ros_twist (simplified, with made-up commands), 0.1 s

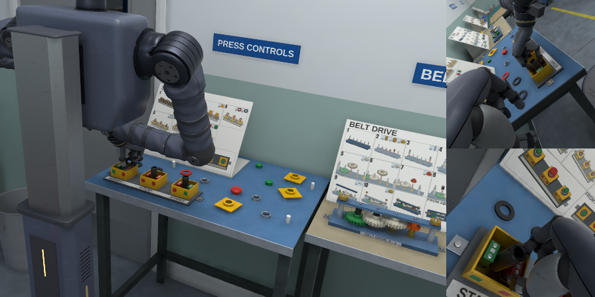R 332 74 43, 1 -3 -100, 100 -9 2, 9, tips 14 30 124, 15 64 125, 6 45 63, -10 43 56, -22 42 50. L 397 359 171, -5 -25 -97, 16 95 -26, 19, tips 15 -23 125, 15 -70 125, 6 -43 74, -10 -41 66, -22 -39 59. Camera -843 -676 700, 88 30 -38, 36 -93 8

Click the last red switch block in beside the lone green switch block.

right_twist: {linear: {x: 0.000, y: -0.006, z: 0.020}, angular: {x: 0.00, y: 0.00, z: 0.00}}
right_gripper: {position: 0.000}
right_thumb: {thumb_x: -0.012, thumb_y: -0.068, thumb_z: 0.044}
right_index: {index_x: -0.015, index_y: 0.066, index_z: 0.045}
right_middle: {middle_x: 0.000, middle_y: 0.004, middle_z: -0.012}
right_ring: {ring_x: 0.000, ring_y: 0.000, ring_z: 0.000}
right_little: {little_x: 0.000, little_y: 0.000, little_z: 0.000}
left_twist: {linear: {x: 0.000, y: 0.000, z: 0.000}, angular: {x: 0.00, y: 0.00, z: 0.00}}
left_gripper: {position: 0.019}
left_thumb: {thumb_x: 0.000, thumb_y: 0.000, thumb_z: 0.000}
left_index: {index_x: 0.000, index_y: 0.000, index_z: 0.000}
left_middle: {middle_x: 0.000, middle_y: 0.000, middle_z: 0.000}
left_ring: {ring_x: 0.000, ring_y: 0.000, ring_z: 0.000}
left_little: {little_x: 0.000, little_y: 0.000, little_z: 0.000}
